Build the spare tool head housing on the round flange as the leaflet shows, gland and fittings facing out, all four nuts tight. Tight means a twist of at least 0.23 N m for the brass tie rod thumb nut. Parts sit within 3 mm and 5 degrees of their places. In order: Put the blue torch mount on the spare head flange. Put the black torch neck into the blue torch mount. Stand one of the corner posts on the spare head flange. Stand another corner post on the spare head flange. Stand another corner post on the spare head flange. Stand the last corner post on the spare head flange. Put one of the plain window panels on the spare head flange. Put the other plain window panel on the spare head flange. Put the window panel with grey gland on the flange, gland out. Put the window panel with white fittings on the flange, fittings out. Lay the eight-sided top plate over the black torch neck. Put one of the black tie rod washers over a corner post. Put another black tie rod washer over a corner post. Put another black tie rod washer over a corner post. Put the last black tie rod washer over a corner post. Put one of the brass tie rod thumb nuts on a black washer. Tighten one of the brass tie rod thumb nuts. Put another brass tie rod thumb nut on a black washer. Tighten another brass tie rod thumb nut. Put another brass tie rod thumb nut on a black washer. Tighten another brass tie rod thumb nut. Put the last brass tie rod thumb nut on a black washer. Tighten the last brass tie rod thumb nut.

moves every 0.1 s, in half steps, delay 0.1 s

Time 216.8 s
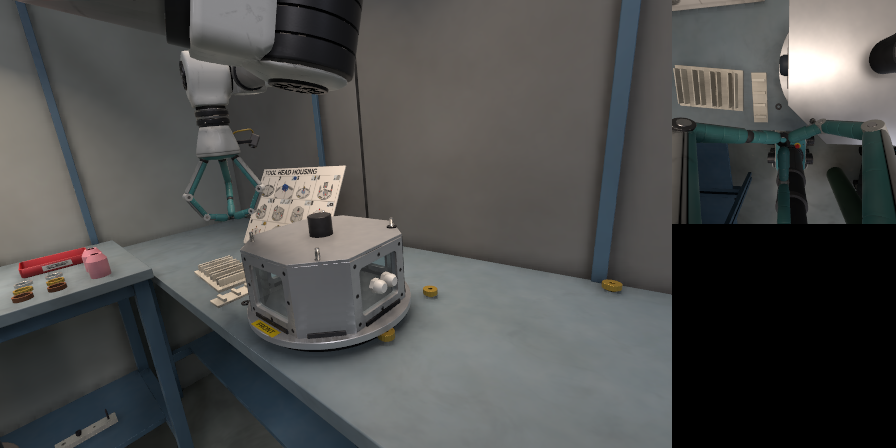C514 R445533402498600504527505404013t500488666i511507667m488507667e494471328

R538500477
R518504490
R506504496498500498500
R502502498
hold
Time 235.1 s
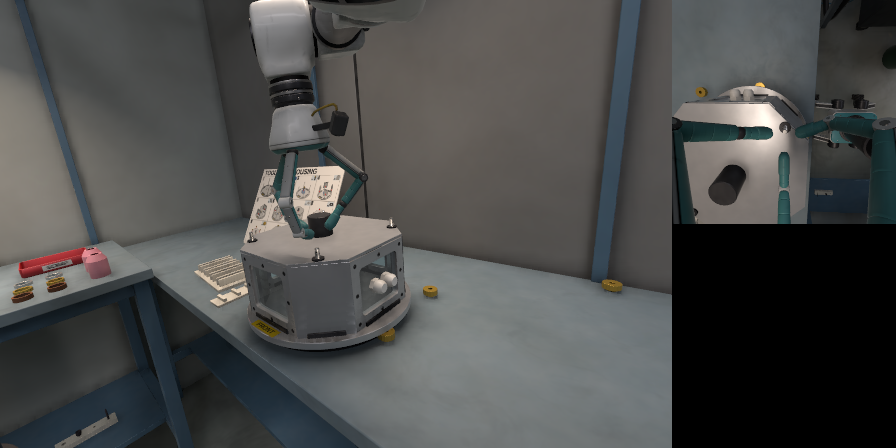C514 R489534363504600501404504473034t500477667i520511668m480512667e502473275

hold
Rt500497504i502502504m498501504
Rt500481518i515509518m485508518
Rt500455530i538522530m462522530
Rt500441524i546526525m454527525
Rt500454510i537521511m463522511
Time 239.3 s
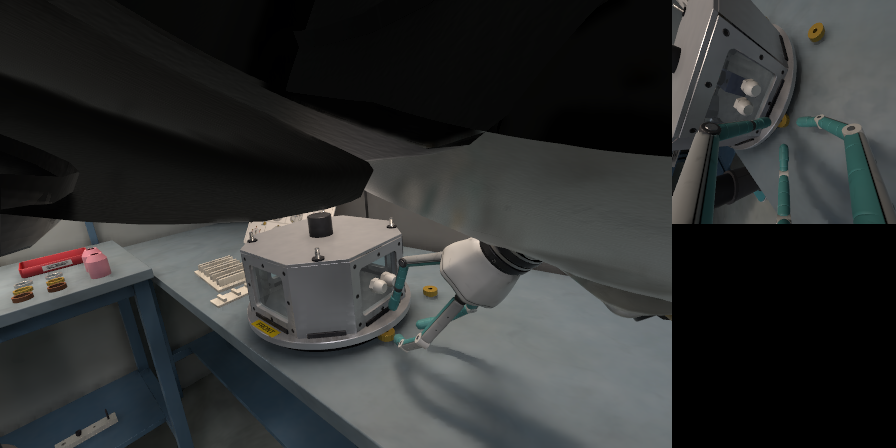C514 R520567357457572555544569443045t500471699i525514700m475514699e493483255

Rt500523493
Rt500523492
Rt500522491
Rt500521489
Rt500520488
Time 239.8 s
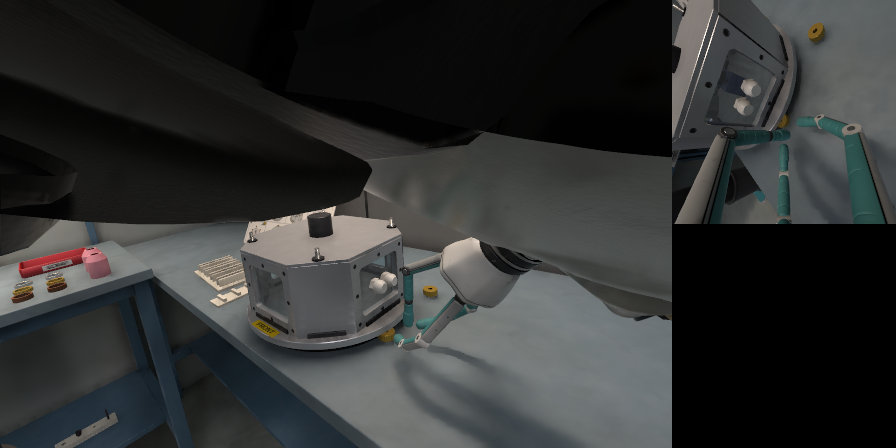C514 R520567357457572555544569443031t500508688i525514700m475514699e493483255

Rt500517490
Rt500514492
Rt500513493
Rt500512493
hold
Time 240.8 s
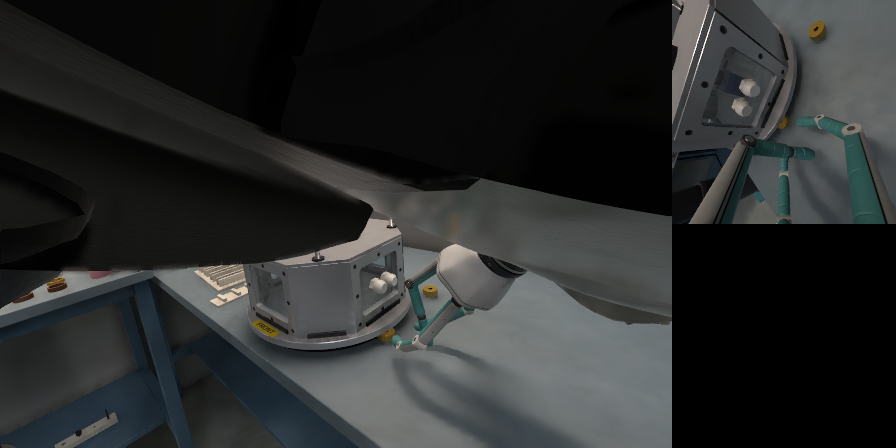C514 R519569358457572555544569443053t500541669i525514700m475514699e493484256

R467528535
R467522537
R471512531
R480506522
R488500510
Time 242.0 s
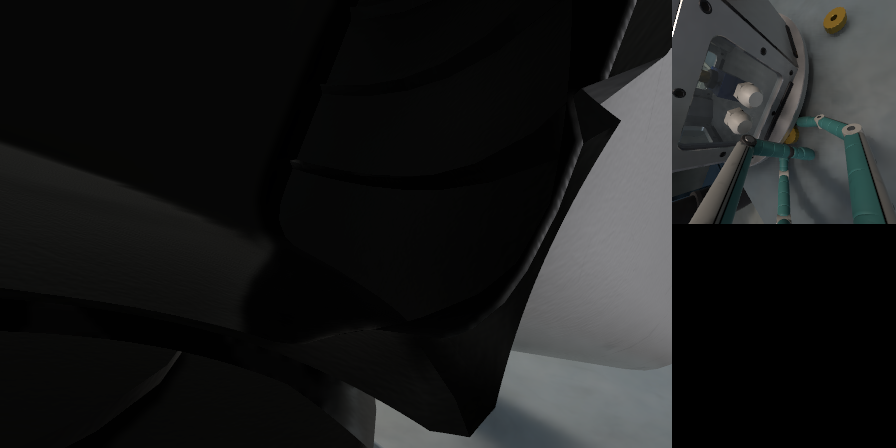C514 R513575366457572555544569443053t500541669i525514700m475514699e493488260

R496498502
hold
hold
Ri490494500m510495500
hold
hold
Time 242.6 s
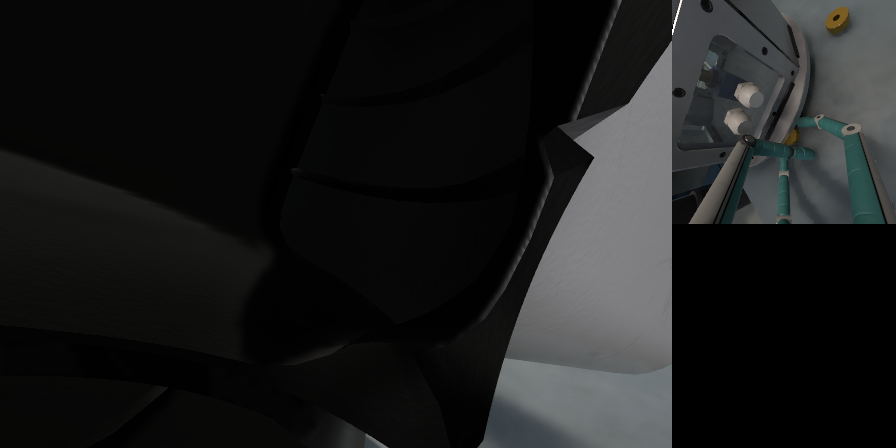C514 R512575366457571555544570444049t500541669i523513700m477513700e493489260

Ri494497499m507496499
Ri490496498m511494498
Ri487495496m514493497
Ri484494495m516492495
Ri482493493m519493493
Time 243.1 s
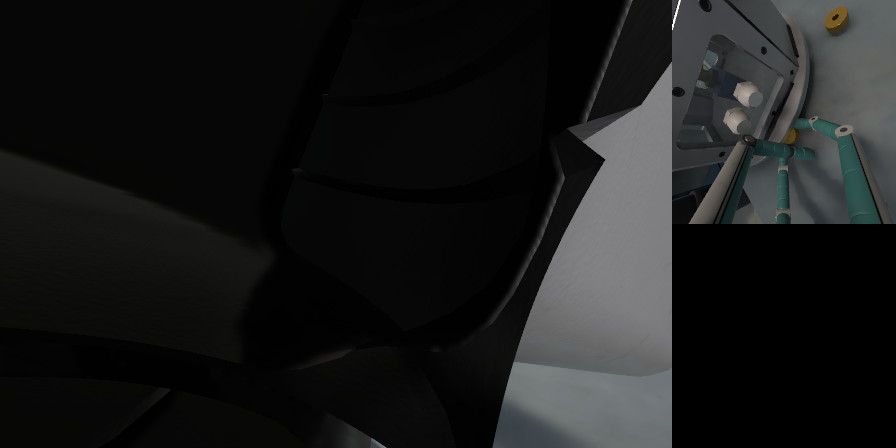C514 R513575366457572555544570444041t500541669i518509700m482509701e493489260

Ri480494493m520494493
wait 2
R500494496
R504494490
R512494480
R519496472
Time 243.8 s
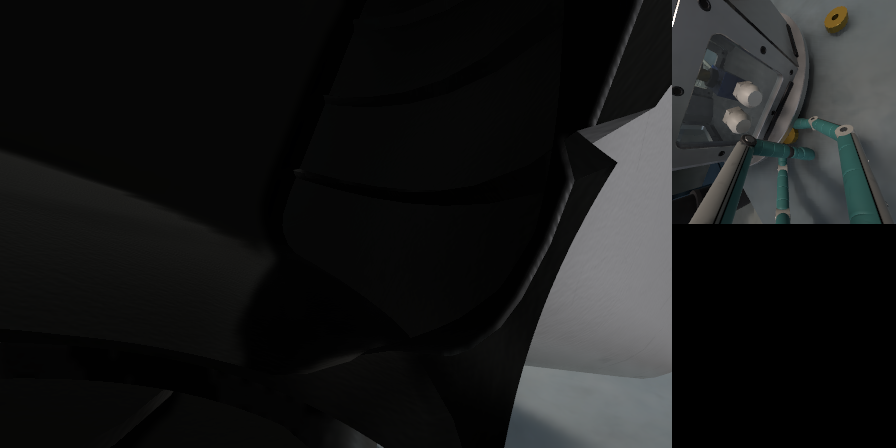C514 R513575365457571555544570444041t500541669i518508700m482508700e493489260

R523496466
R525496465
R527496465
R525496465
R521496470
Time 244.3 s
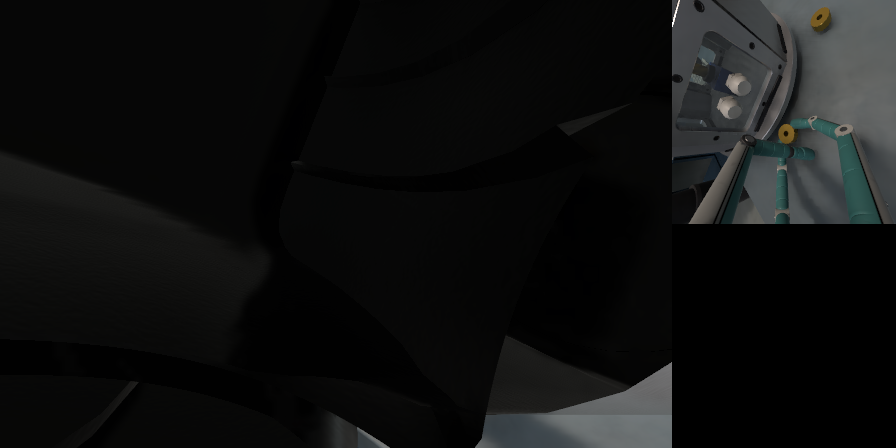C514 R517575360457571555544570444040t500541669i518508700m482507700e493488258

R514496476
R508496486
hold
hold
hold
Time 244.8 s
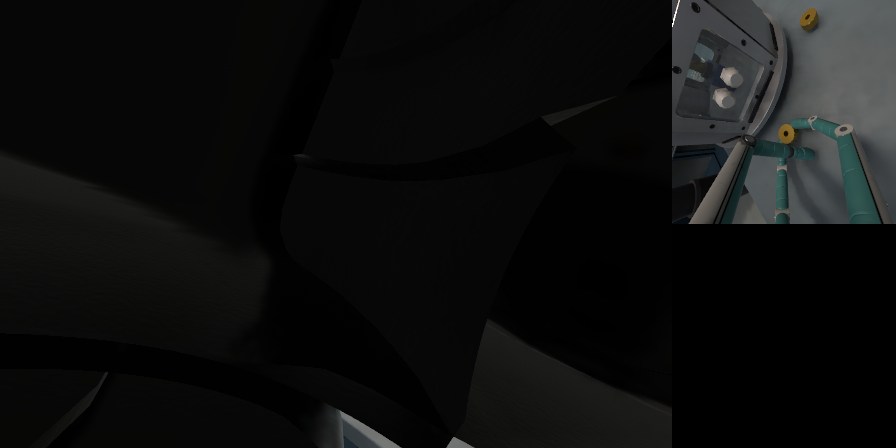C514 R521575355457571555544570444040t500541669i518508700m482507700e492488257

hold
Ri513507500m487507500
Ri512507499m488507499
Ri513507499m487507499
Ri504503500m496503500
Ri497500501m503501501
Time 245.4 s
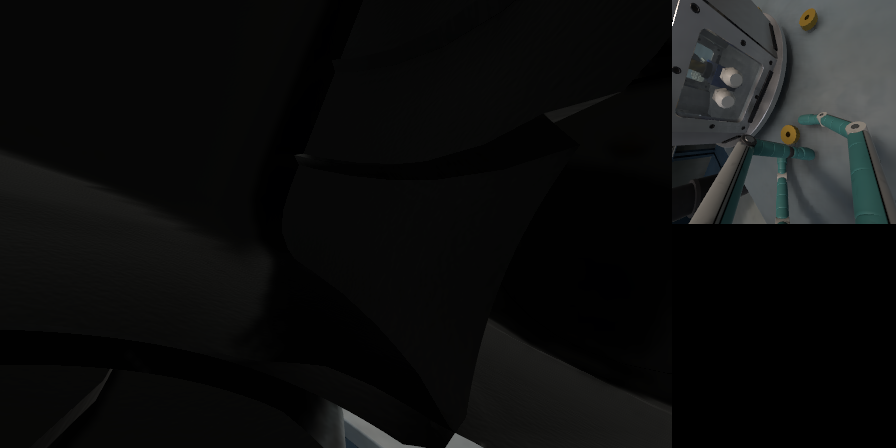C514 R521575355457571555544570444059t500541669i530515699m469514699e492488257

Ri495499501m505500501
Rm504500500
hold
Ri499500500m501500500
Rm501500500
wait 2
R496478500
R496458500
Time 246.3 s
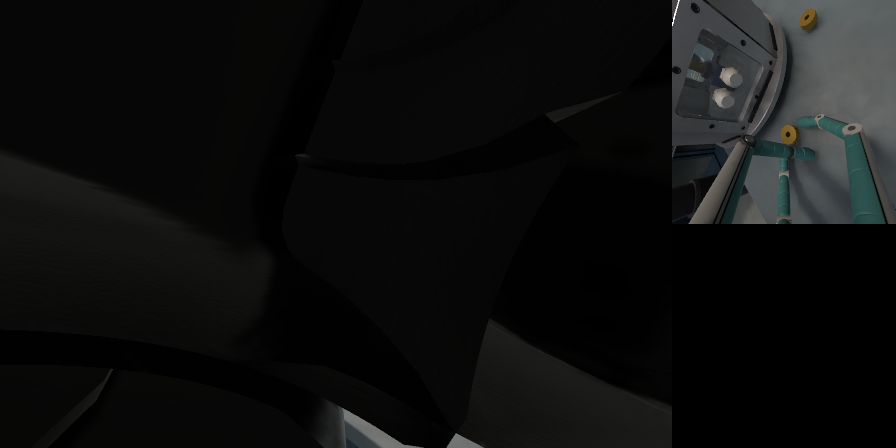C514 R521575355457571555544570444053t500541669i525514700m475515700e492488257

R496446498
R496450498
R498462498
R496476502500500500500
R498486500
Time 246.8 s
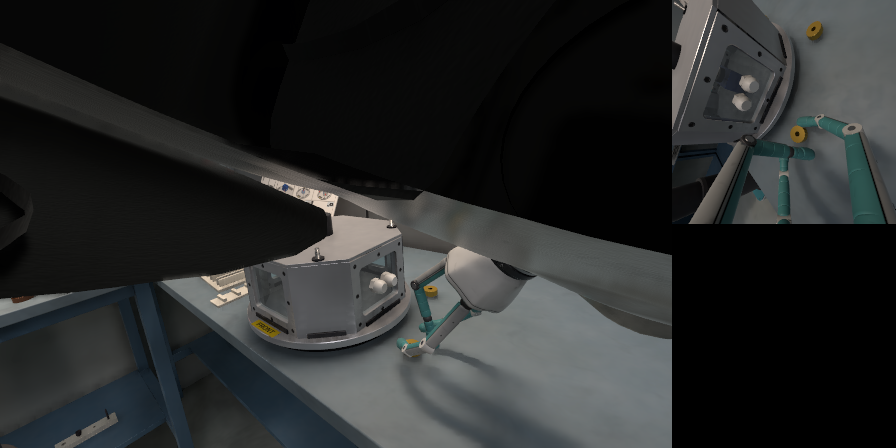C514 R521567355457572555545570444053t500541669i525514700m475515700e493484255

hold
R498494500
hold
hold
hold
R498486490496506496500t500471520i491495500m509495500
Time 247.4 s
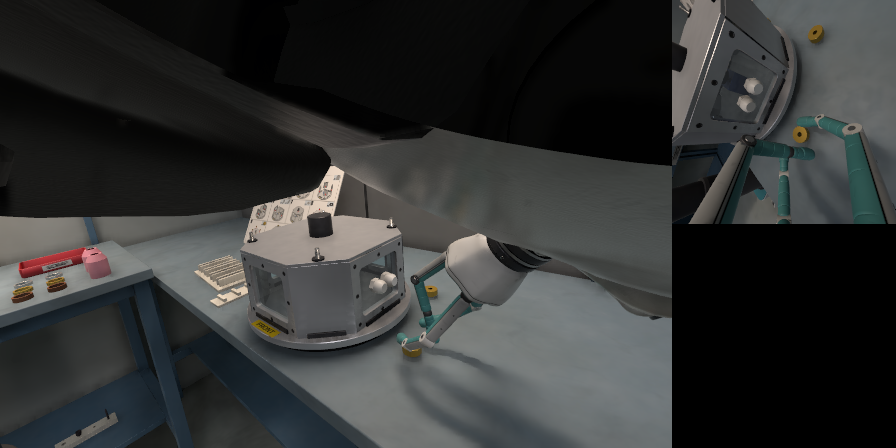C514 R521566355457572555544570444053t500541669i525514700m475515700e493483254

R500472478490514492500t500446528i496498500m504498500
R501446472476532486500t500442523i501501500m499501500
R494424476462550479500t500463510
R490420492452562477500
R484428508446570477500
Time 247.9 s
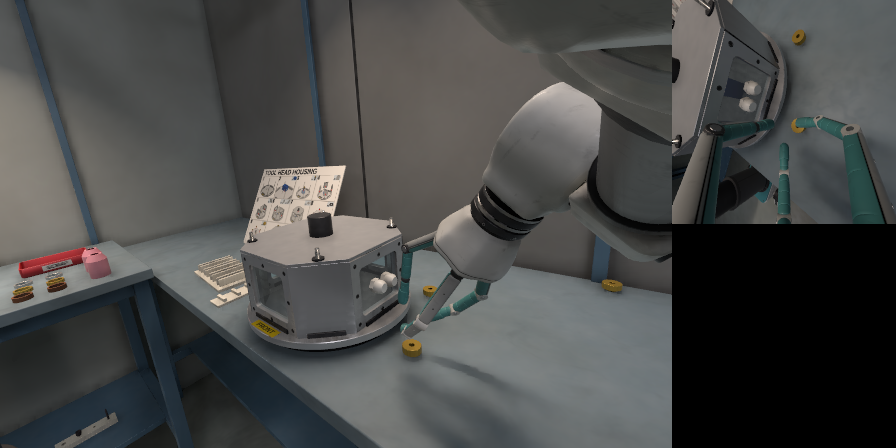C514 R522558351475584549536555424042t500473700i524514700m476514700e492471244

R486468522440576481500e525464539
R487522530430584487500
R493566534430586493500
R495582532434578497500
R498574524450560499500
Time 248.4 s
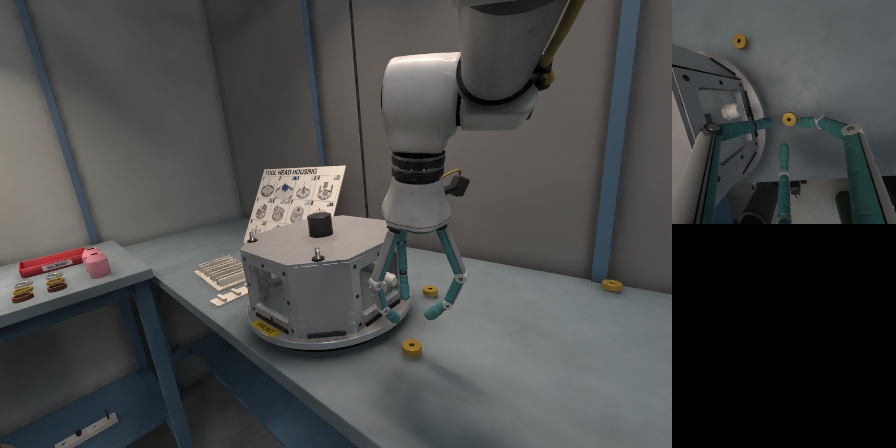C514 R521561353498598519497519402043t500473700i524514700m476514700e497469254

R496554514468538499500
R496534506482520500500
hold
hold
hold
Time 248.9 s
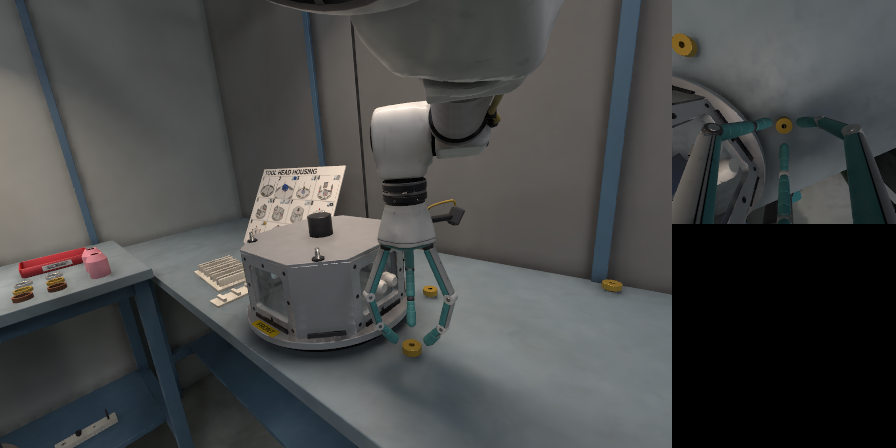C514 R521570354500600500475500403043t500473700i524514700m476514700e500474270

hold
hold
R498510500
R500522500
R500530500
R500530500
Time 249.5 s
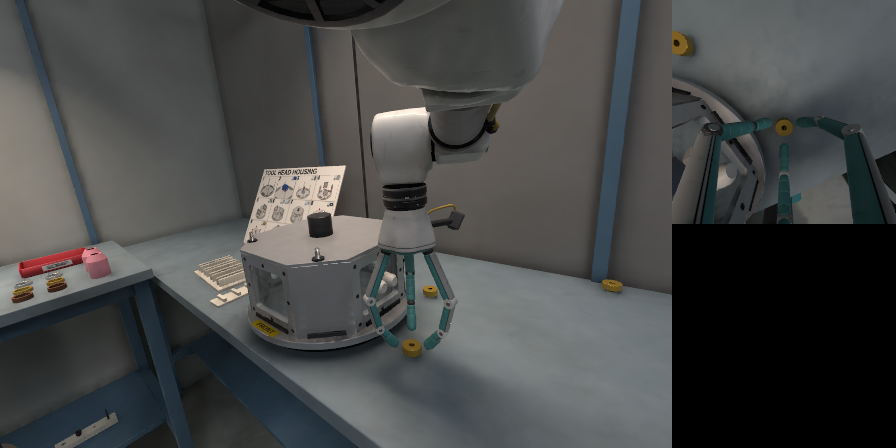C514 R522572354500600500475500403043t500473700i524514700m476514700e500475271

R498522500502500498500
R496514500
hold
hold
hold
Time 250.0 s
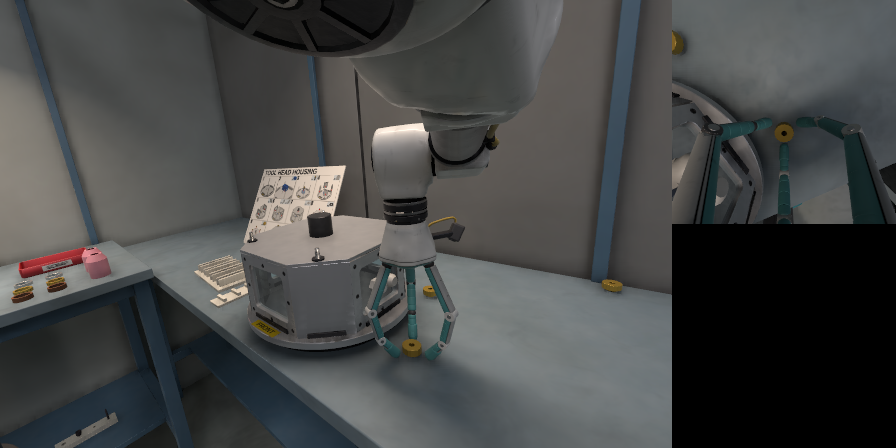C514 R522576355501600500475501403043t500473700i524514700m476514700e500477272

R498498500
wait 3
Rt500504500i497498500m503498500
Rt500506500i495497500m505497500
Rt500506500m505497500
Rt500506500i495497500m505497500
Rt500506500i495497500m505497500
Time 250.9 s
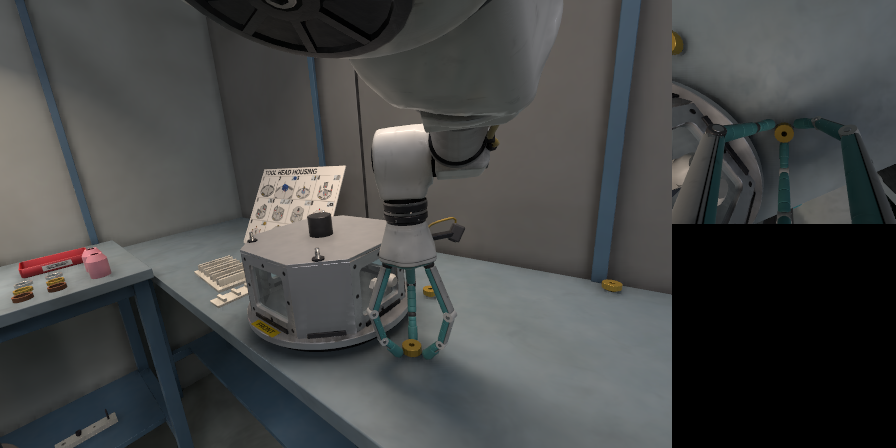C514 R522576355501600501475501403032t500478700i520512700m480512700e500477272

Rt500506500i495497500m505497500
Rt500503499i498499499m503498499
Rt500510496i488493495m513492495
Rt500518493i478487491m523486490
Rt500523491i472484487m529483486
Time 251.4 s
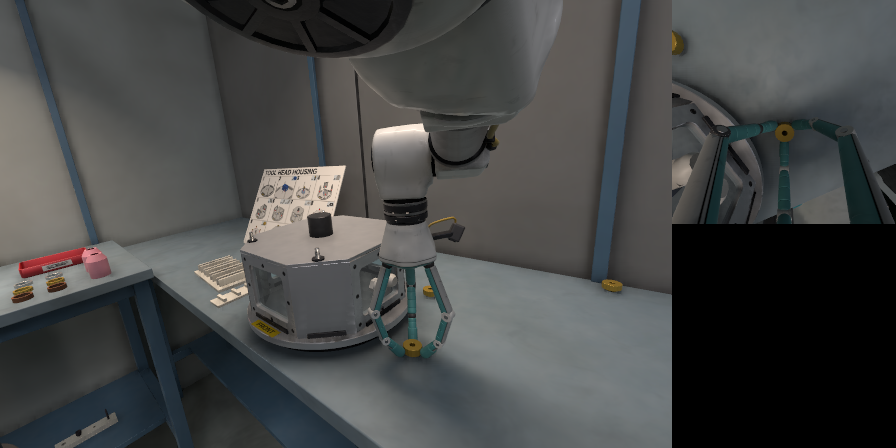C514 R522576355501600500475501403025t500483700i517510699m483510700e500477272

Rt500521492
Ri471484487m528483487
hold
hold
R496488500
R498478500
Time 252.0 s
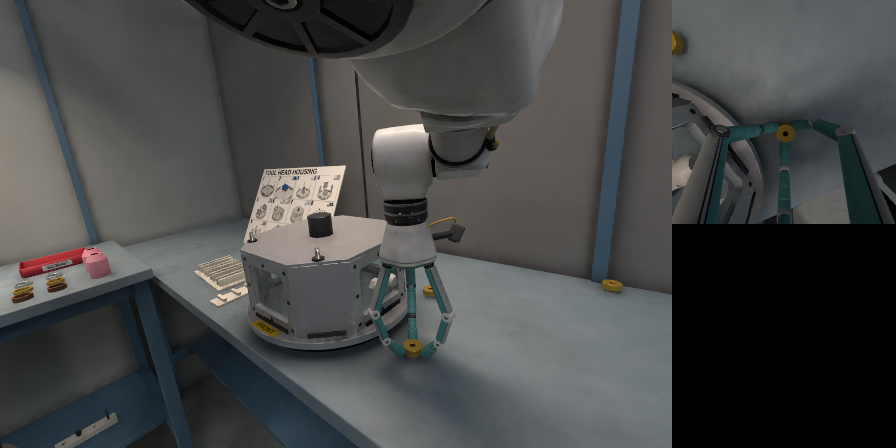C514 R522576355501600501475501403023t500485698i516509699m484510699e500477272

R502462496500492500500
R506444492500480500500
R508426488500452500500
R508410486500422500500
R504400490500396500500
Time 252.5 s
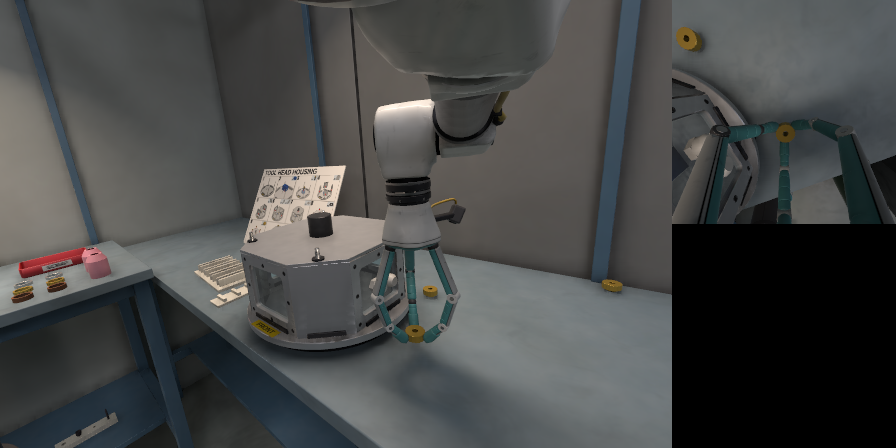C514 R523568353501600501489501401023t500485698i516509699m484510699e500474270

R500396492498382500500i470485487
R494396496498374500500
R490398498498372500500
R484398502500370502500
R478398506500370502500t500519493m529484487e504464496
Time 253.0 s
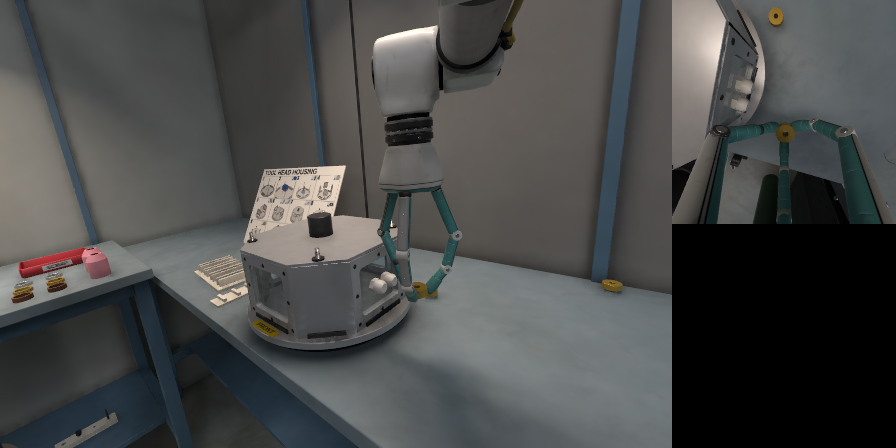C514 R523549352500600501563500422023t500485698i516510699m484510699e501467266

R472400509500370502500e504464498
R464402511500372500500
R456408513500372500500
R448412517500372500500
R438422521498370500500
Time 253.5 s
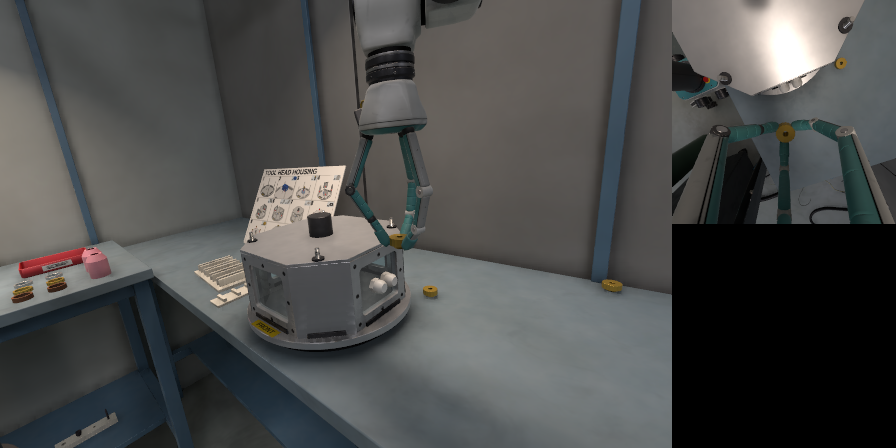C514 R517530354499600501600501498023t500485698i516510699m484510699e502460266

R427430525498370500500
R417444526498370500500
R411454526500372502500i470485487m529485487
R403470528500376502500e505492528
R399484528500384502500e505494532
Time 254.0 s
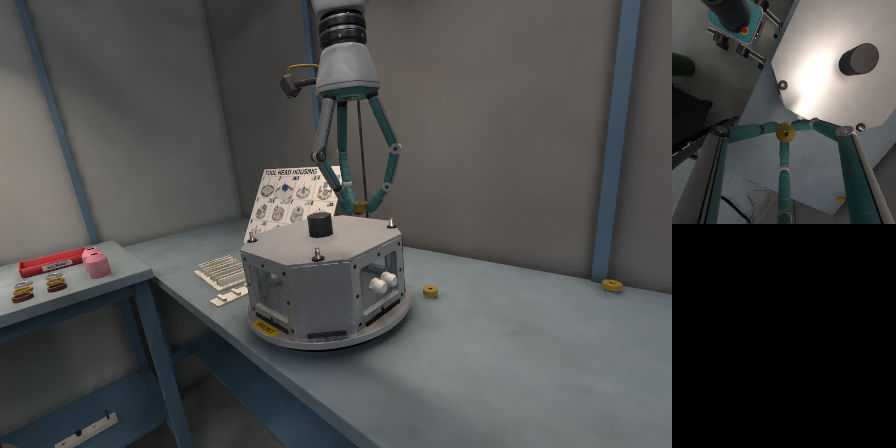C514 R503519359499600500567501575023t500485698i516510699m484510699e503457271

R411498524500412500500
R430508519500444500500
R456510511
R474508505500488502500
hold
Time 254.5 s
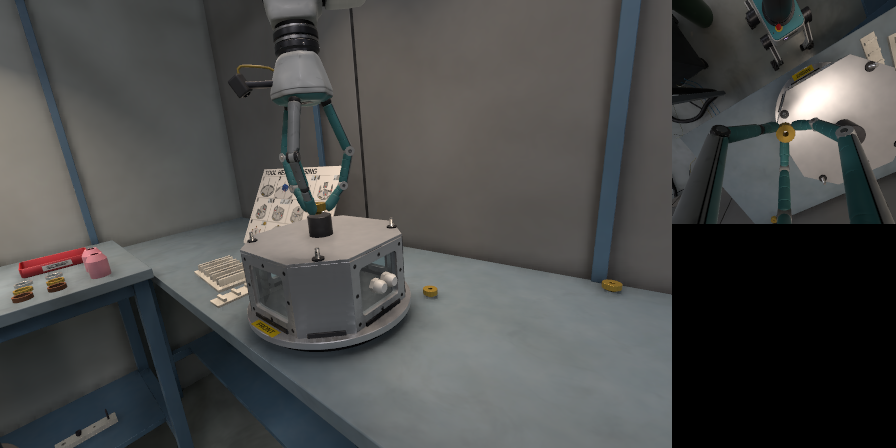C514 R490519363499600499525501597023t500485698i516510699m484510699e504457276

R492500502
R494498500
Rt500518494i470486487m530486487
hold
hold
hold
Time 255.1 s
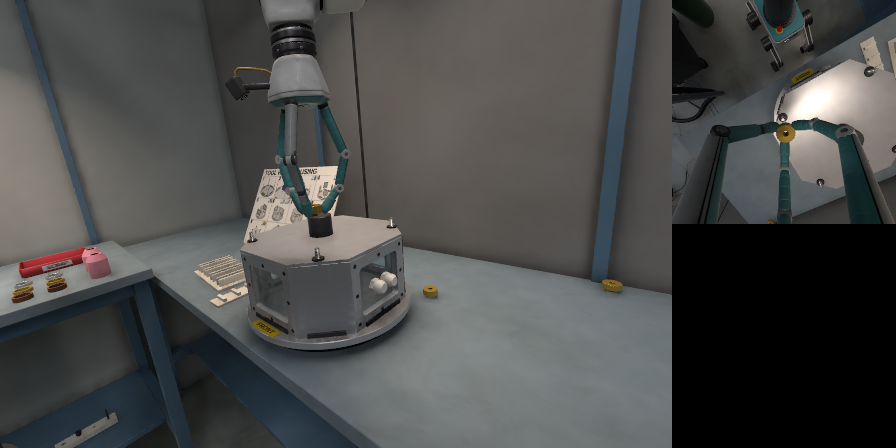C514 R488520363498600499523501597023t500485698i516510699m484511699e504457277

R496512498500500498500
R496526496
R496544494
R496554492500500498500
R496554494
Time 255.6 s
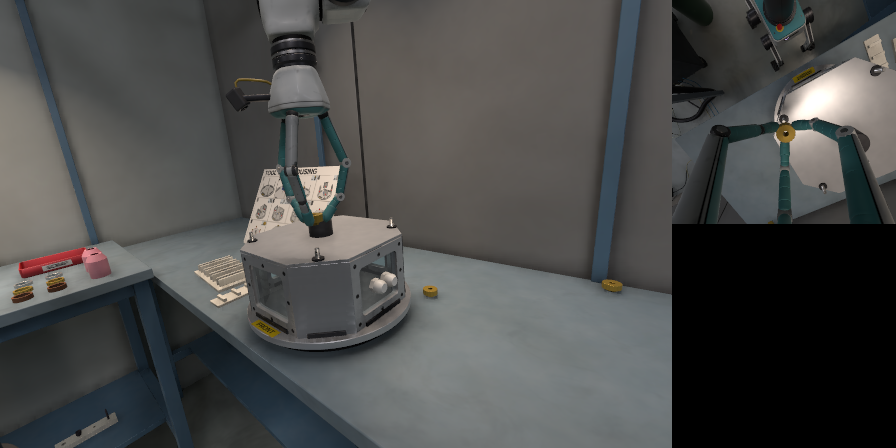C514 R488524362499600499523501597023t500485698i516510699m484511699e504458276

R496548496
R496534498
R496524500
Ri469487487
hold
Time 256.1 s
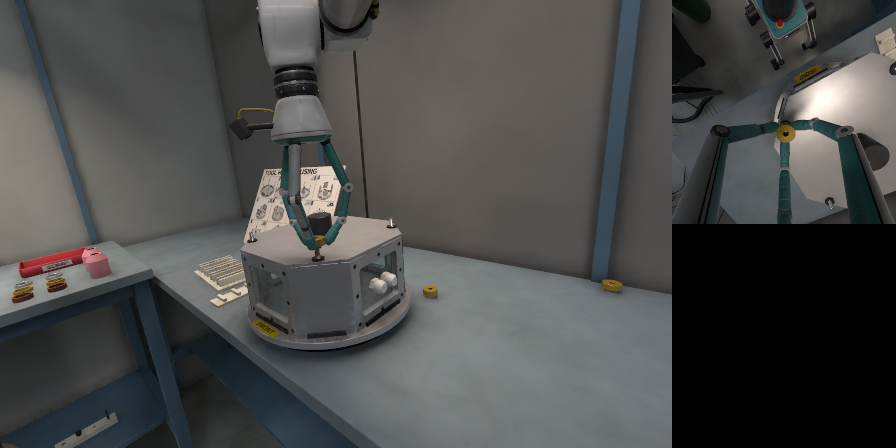C514 R488532362500600499523501597023t500485698i516510699m484511699e503462275

hold
hold
R498504500500502500500
R498508500500504500500
R498510500500512500500t500517495
R496508500500520500500
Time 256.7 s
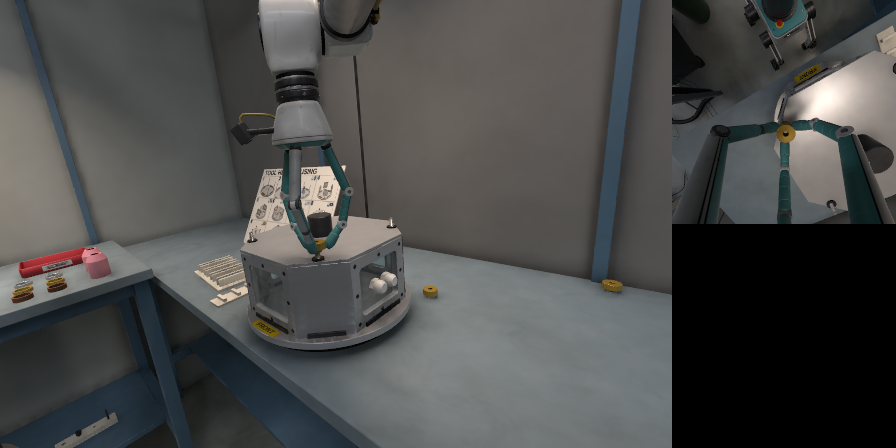C514 R488534362500600499525501597023t500485698i516510699m484511699e503463275

R496504500500542500500
R496500500500566498500
R494498502500598498500
R494498502500624498500e500498494
R494498502502642500500i468488486
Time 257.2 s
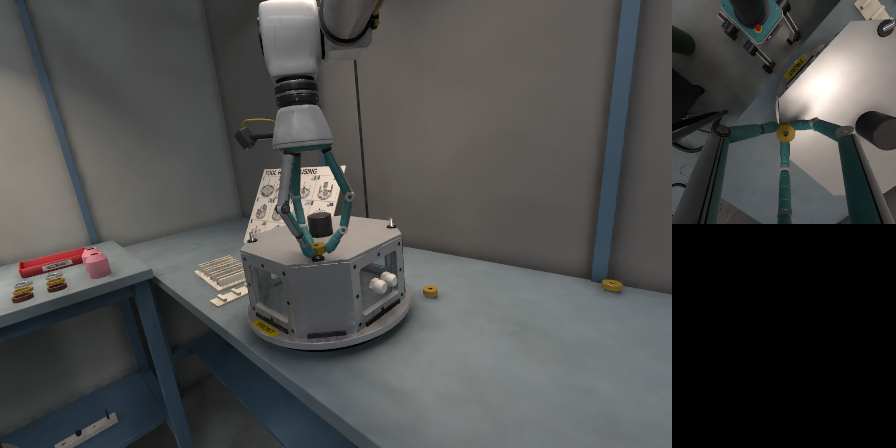C514 R488535362500600499559501581023t500485699i516510699m484511699e503463275

R496498504502650500500
R496498504502654500500
R498498504500656500500
R498498504500656500500
R498498504500656500500
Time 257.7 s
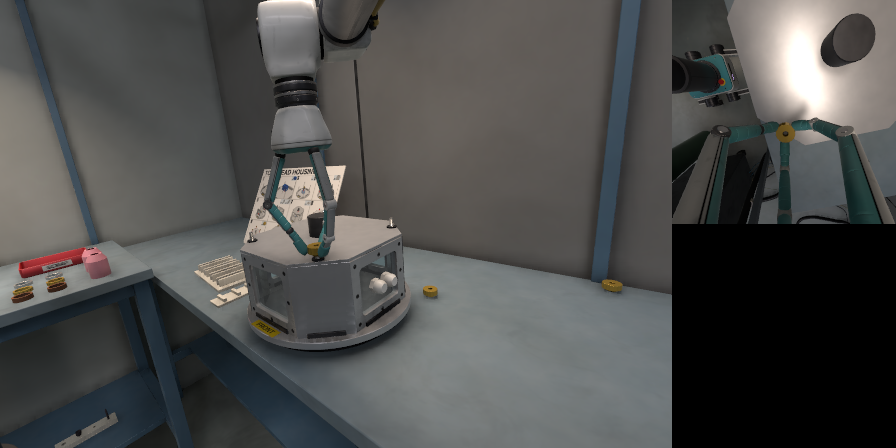C514 R488535362500600500600500494023t500485699i516510699m484511699e503464275

R498498504502656500500
R500498502502654498500
R500498502502654498500e498504496
R500498502500654498500
R500498500500656500500
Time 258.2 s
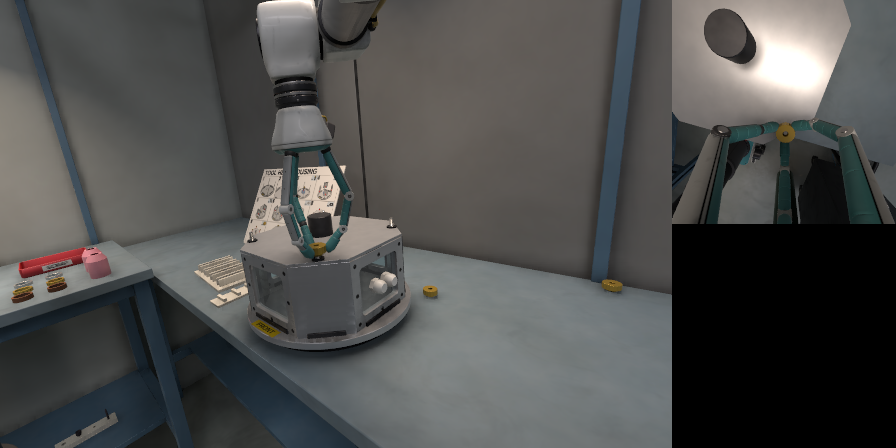C514 R488535363501600501536500407023t500485699i516510699m484511699e503466275

R502498500500656500500
R502498498502656500500e498504494
R500498498502656498500
R500498498502656498500
R500498498500656500500
